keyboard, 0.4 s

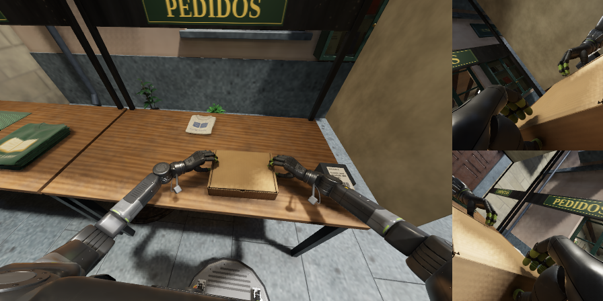R 221 570 428, -59 67 45, -53 -74 41, 39, tips 15 20 124, 21 74 126, 4 74 125, -12 74 122, -27 76 110. L -64 569 452, 66 67 34, -60 74 -31, 39, tips 15 -20 125, 21 -74 126, 4 -74 125, -12 -75 121, -27 -77 109. Base. Camera 1463, 0 72 70, 100 0 0

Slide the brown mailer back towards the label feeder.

R> d1 x15 thumb -1 1 0 L> d1 x15 B -4 -15 0.0
